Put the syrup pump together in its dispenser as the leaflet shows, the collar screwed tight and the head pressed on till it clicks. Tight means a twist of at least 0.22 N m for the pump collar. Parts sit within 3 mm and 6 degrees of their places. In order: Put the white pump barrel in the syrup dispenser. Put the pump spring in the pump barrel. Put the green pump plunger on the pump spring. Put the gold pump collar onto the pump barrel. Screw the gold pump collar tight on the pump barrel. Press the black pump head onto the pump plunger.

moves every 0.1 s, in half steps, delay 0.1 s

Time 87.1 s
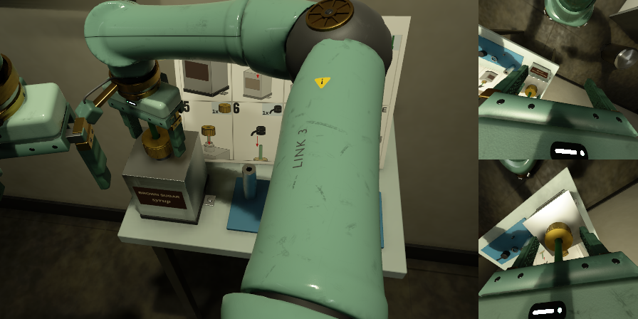C553 R457631360500600500405500530080e517560323 L441592312500600500400500490110e369529304

R500498500500428500500
R499500499500428500500
R500500500500428500500
R501500499500428500500
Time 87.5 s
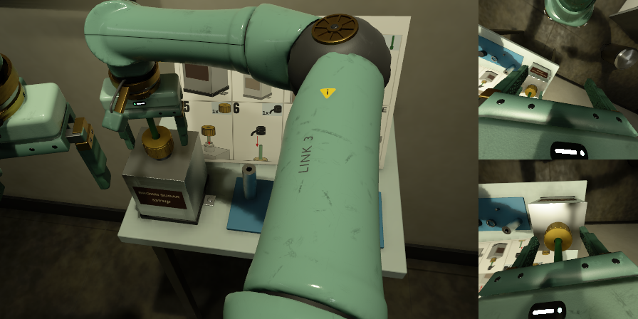C553 R457631360500600500401500483080e518564323 L441592312500600500400500490110e369529304

R499498499501428501500
R499500499500428500500
R500500500501428499500
R500500500501428499500
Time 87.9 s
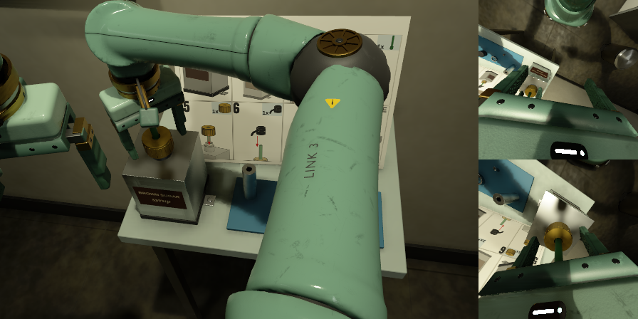C553 R457632360500600500424500435080e519568322 L441592312500600500400500490110e369529304

R501498499500428500500
R500498497500428500500
R499498499500428500500
R499500499500428500500
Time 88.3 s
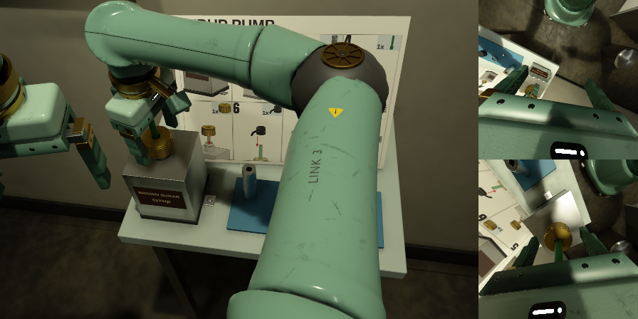C553 R457631359500600500469500405080e519571322 L441592312500600500400500490110e369529304

R500500500500428500500
R501500499500428500500
R501500499500428500500
R500498500500426500500
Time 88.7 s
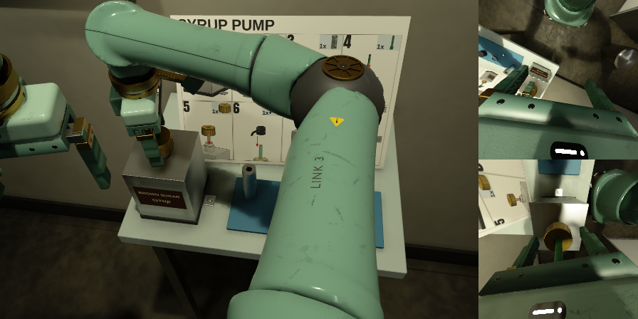C553 R457631359499600500522500402080e519575322 L441592312500600500400500490110e369529304

R500498500500426500500
R499498499501428501500
R500500497500430500500
R501500499501428499500
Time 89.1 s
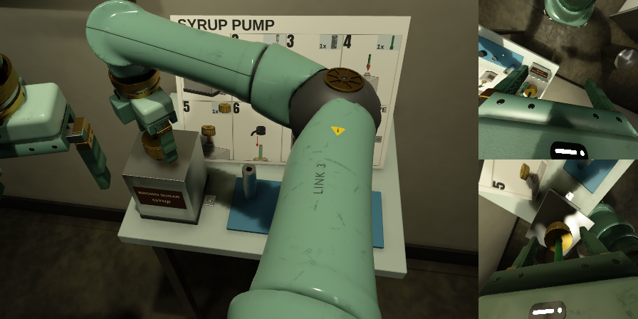C553 R457631359499600499570500428080e519578321 L441592312500600500400500490110e369529304

R500500500500428500500
R500500500500428500500
R499498499500428500500
R499498499501428501500
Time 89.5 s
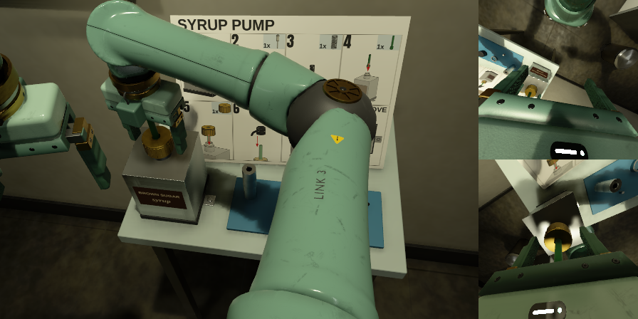C553 R457631359500600499597500474080e518582321 L441593312500600500400500490110e369529304

R499498499500428500500
R501500499500428500500
R500500500500426500500
R499500499500426500500
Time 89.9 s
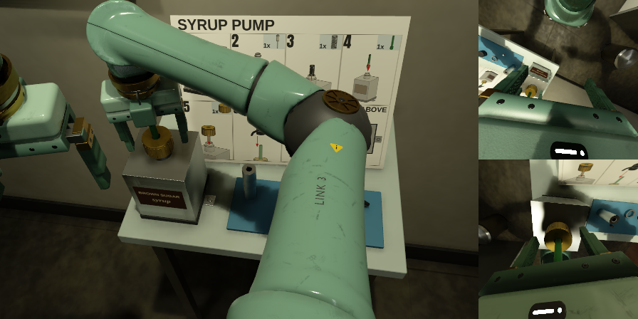C553 R457631359500600499596500528080e517585320 L441592312500600500400500490110e369529304

R499500499500428500500
R501498499500428500500
R501500499500428500500
R500498500501428501500
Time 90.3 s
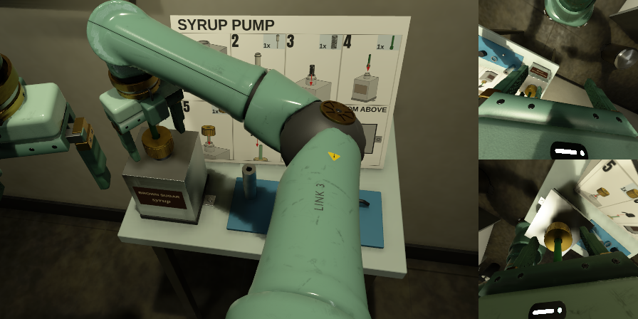C553 R457631359500600499568501574080e516588320 L441592312500600500400500490110e369529304

R499500499500428500500
R499498499500434500500
R499498499500444500500
R501500499500454500500
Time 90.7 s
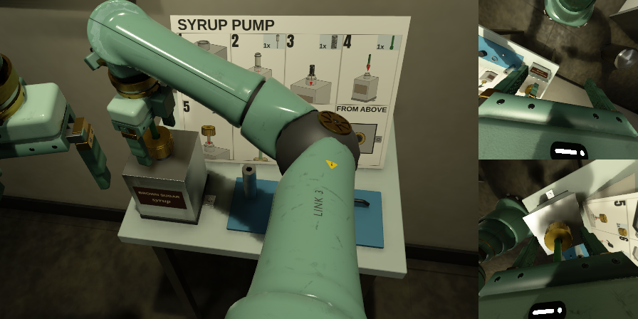C553 R457631359501600499525501597080e515591319 L441592312500600500400500490110e369529304

R501500499500464500500
R500500500500474500500
R500500500500484500500
R500500500500492500500
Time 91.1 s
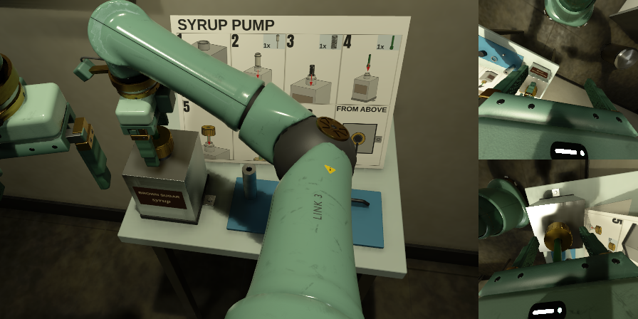C553 R457631359501600499505501600080e515592319 L441592312500600500400500490110e369529304

hold
R500498497
hold
R500498500500500500494
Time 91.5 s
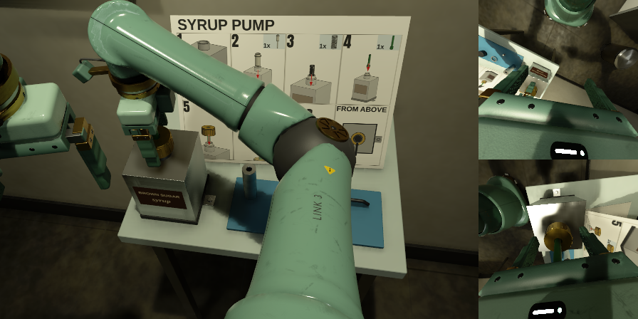C553 R457631359501600499503501600080e515592319 L441592312500600500400500490110e369529304

hold
R500500500501500501494
hold
R500498497501500499494
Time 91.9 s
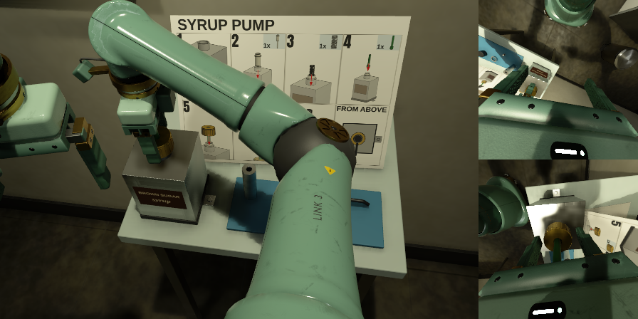C553 R457631359500600500503500600067e515593319 L441593312500600500400500490110e369529304

hold
R499498499500500500494
R500500500
R501500499500500500494
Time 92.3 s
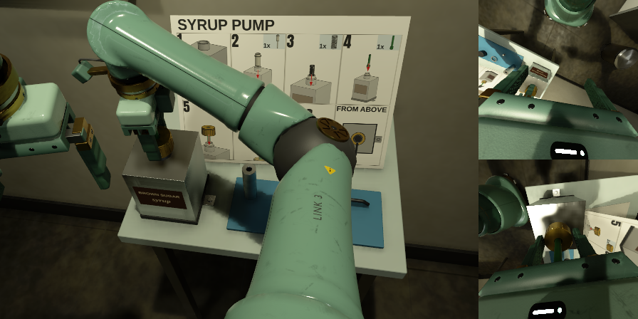C553 R457631359501600500503500600055e515592319 L441592312500600500400500490110e369529304

hold
R500498500500500500494
R500498500
hold
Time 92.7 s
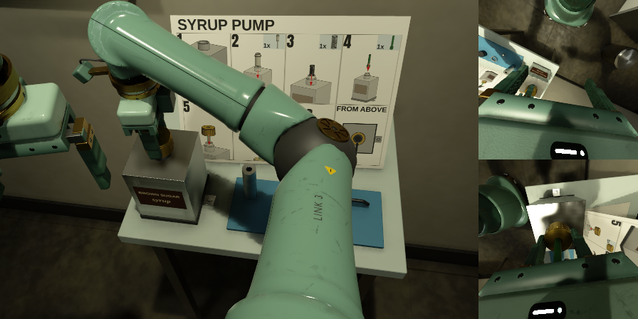C553 R457631359501600500503500600048e515592319 L441593312500600500400500490110e369529304

hold
R499500499500512500494
R499500499500522500500
R499500499500530500500
R499500499500534500500
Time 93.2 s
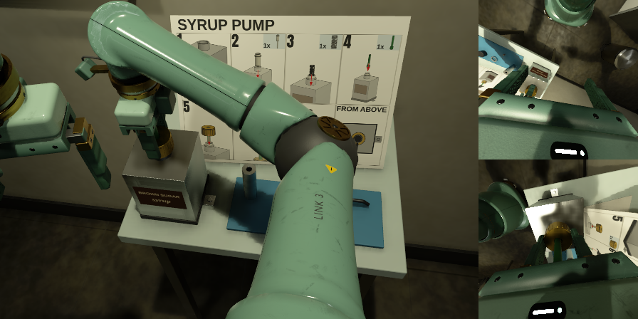C553 R457631359501600500517500599048e515591319 L441592312500600500400500490110e369529304

R500500500500536500500
R500500500500538500500
R500500500500538500500
R500500500500538500500
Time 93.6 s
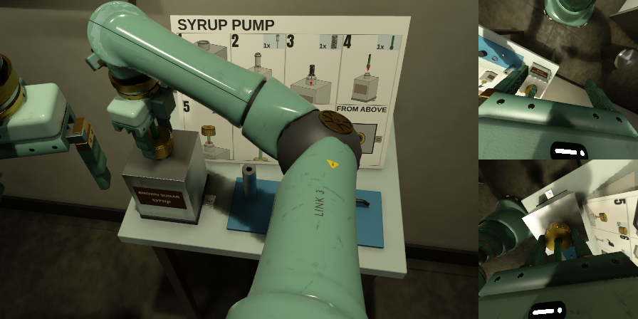C553 R457631359501600499543500590048e516590319 L441592312500600500400500490110e369529304

R500500500500536500500
R500500500500536500500
R500500500500536500500
R497500500500536500500
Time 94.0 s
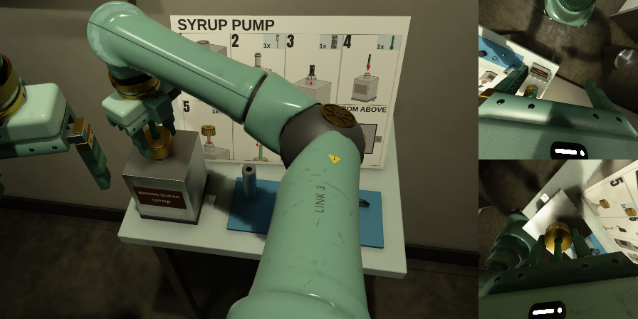C553 R457631359500600499566500575048e517588320 L441592312500600500400500490110e369529304

R499500499500536500500
R499500499500536500500
R500500500500536500500
R500500500500538500500
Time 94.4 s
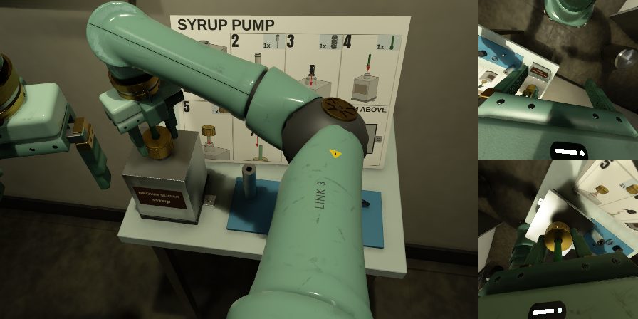C553 R457632359500600499584500554048e517586320 L441592312500600500400500490110e369529304

R500500500500536500500
R500500500500536500500
R500500500500536500500
R500500500500536500500
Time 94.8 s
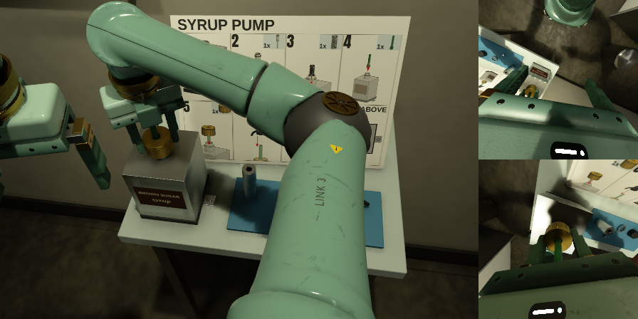C553 R457632359500600499596500529048e518584321 L441592312500600500400500490110e369529304

R500500500500536500500
R500500500500536500500
R500500500500532500500e500502500
R500500500500526500500
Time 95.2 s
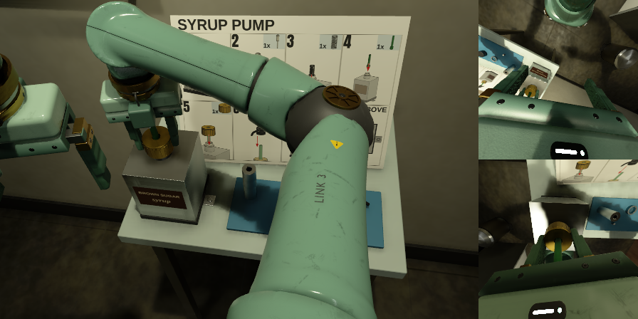C553 R457632359500600499600500503048e518583321 L441593312500600500400500490110e369530304

R500500500500514500500
hold
hold
R500500500500510500500
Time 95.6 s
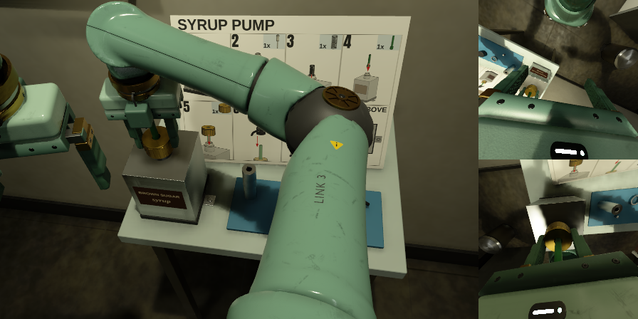C553 R457632359500600499600500497048e518583321 L441592312500600500400500490110e369530304

R500500500500522500500
R500500500500530500500
R501500501500532500500
R501500501500534500500
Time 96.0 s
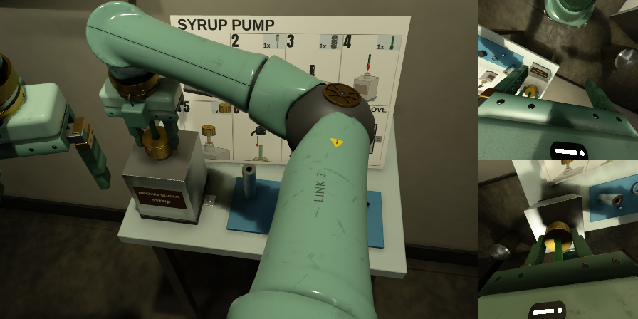C553 R457632359500600499597500477048e518582321 L441592312500600500400500490110e369530304

R500500500500534500500
R501500501500534500500
R501500501500536500500
R503500500500536500500
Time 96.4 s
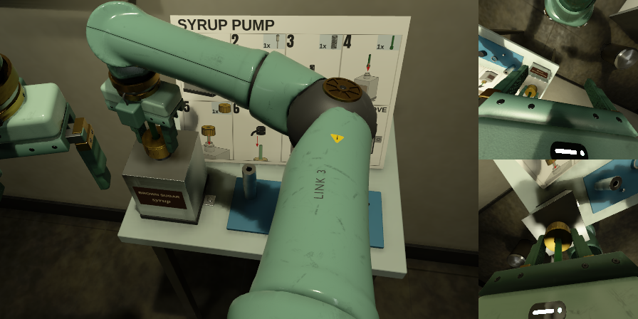C553 R457632359499600499588500453048e518580321 L441592312500600500400500490110e369530304

R501500499501534499500
R501500499501534499500
R500500500500534500500
R501500501500536500500
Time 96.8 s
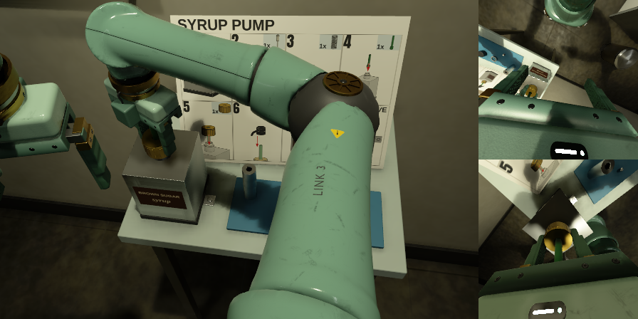C553 R457632359500600500574500432048e519578322 L441592312500600500400500490110e369530304

R501500501500536500500
R501500501500536500500
R500500500500534500500
R500502500500534500500
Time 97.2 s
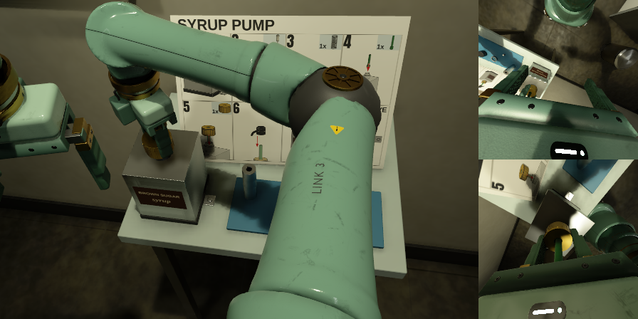C553 R456632359499600500553500415048e519577322 L441592312500600500400500490110e369530304

R500502500500534500500
R500502500500536500500
R500502500500534500500
R501502501500534500500
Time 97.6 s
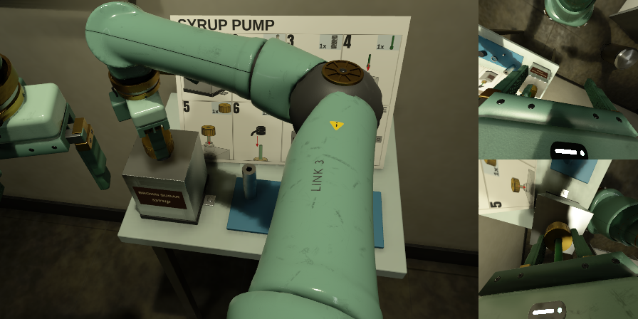C553 R456632359499600500530500404048e519575322 L441592312500600500400500490110e369530304

R501502501500534500500
R500502500500530500500
R500502500500524500500
R500502500500514500500
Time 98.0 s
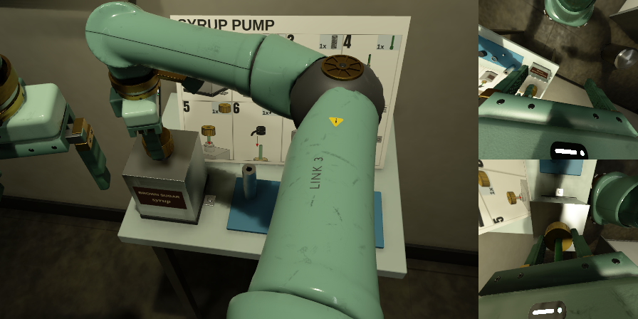C553 R456632359499600500508500400048e519574322 L441592312500600500400500490110e369530304

hold
hold
R501502499500510500500
R501502499500520500500
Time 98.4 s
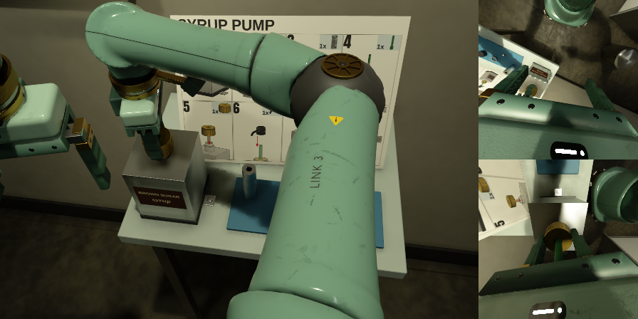C553 R456632359499600500503500400048e519573322 L441592312500600500400500490110e369530304

R501502499500528500500
R500502500500532500500
R500502500500534500500
R500502500500534500500
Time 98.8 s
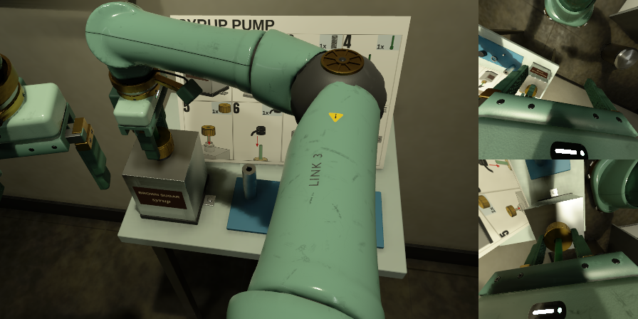C553 R456632359499600500480500402048e519572322 L441592312500600500400500490110e369530304

R500502500500534500500
R500502500500536500500
R500502500500536500500
R500502500500534500500
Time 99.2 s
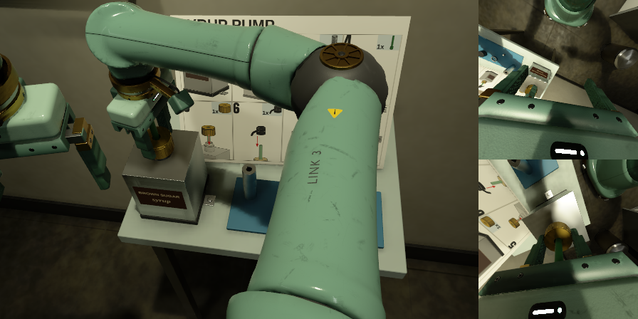C553 R457632359499600500455500411048e519570322 L441592312500600500400500490110e369530304

R501502499500534500500
R501502499500534500500
R501502499500534500500
R501502499500534500500
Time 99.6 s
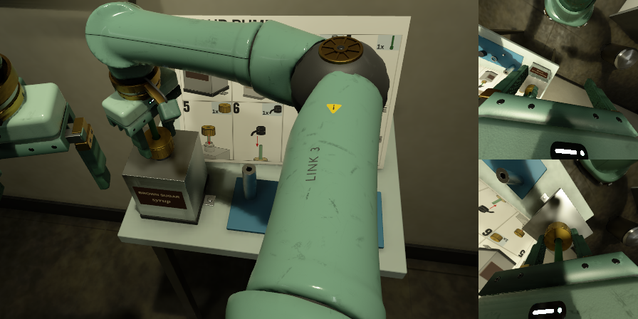C553 R457632360499600501431500427048e519568322 L441592312500600500400500490110e369530304

R501502499500534500500
R501502499500534500500
R500502500500534500500
R500502500500536500500
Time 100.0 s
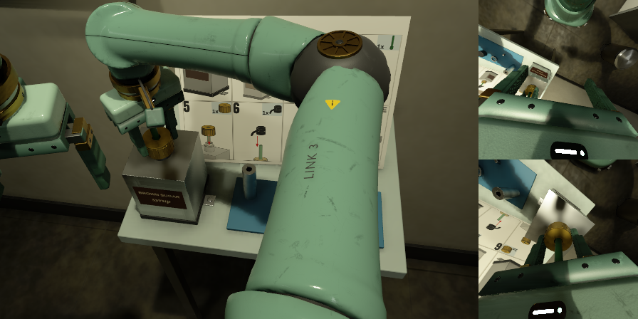C553 R457632360500600501417500445048e519567322 L441592312500600500400500490110e369530304

R500502500500536500500
R500502500500534500500
R500502500500534500500
R500502500500534500500
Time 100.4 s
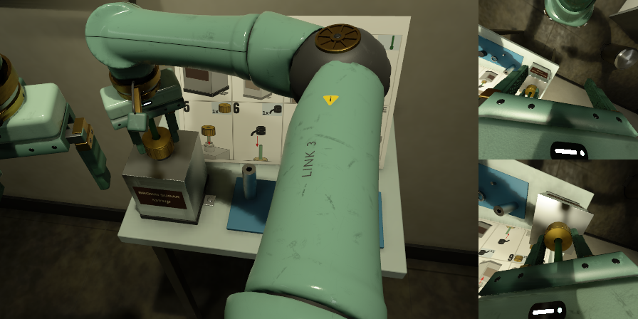C553 R457632360500600501405500468048e518565323 L441592312500600500400500490110e369530304

R500502500500530500500
R501502499500524500500
R501502499500514500500
hold
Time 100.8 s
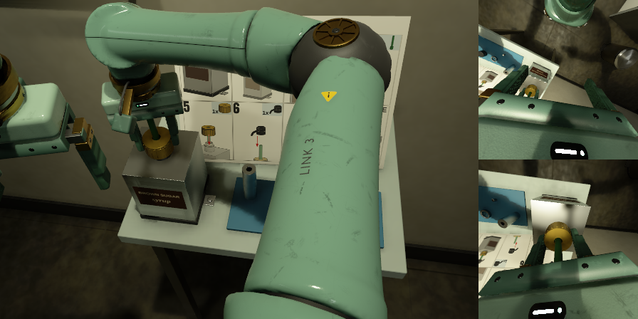C553 R457632360500600501401500486048e518564323 L441592312500600500400500490110e369530304

hold
R500502500500510500500
R500502500500520500500
R500502500500528500500
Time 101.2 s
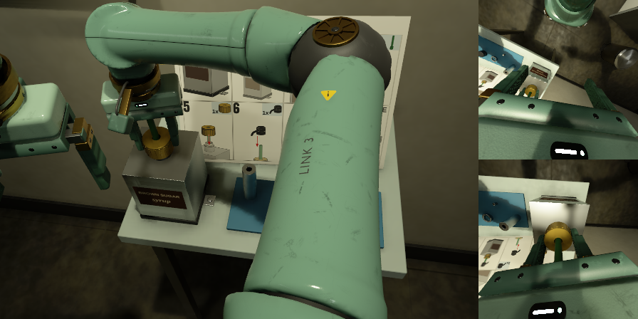C553 R457632360500600501400500494048e518563323 L441592312500600500400500490110e369530304

R499500499500534500500
R499500499500536500500
R499502499500536500500
R500502500500536500500
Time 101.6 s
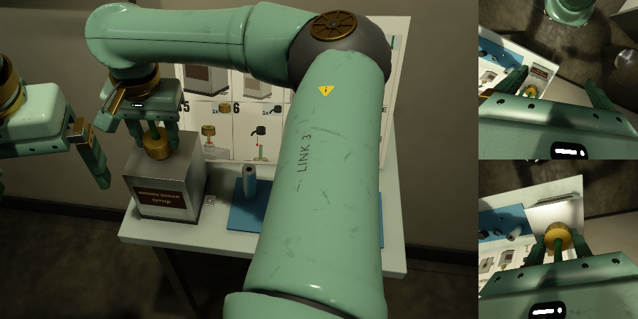C553 R457632360500600501402500520048e518562323 L441592312500600500400500490110e369530304

R500502500500536500500
R500502500500534500500
R500502500500534500500
R499502499500536500500
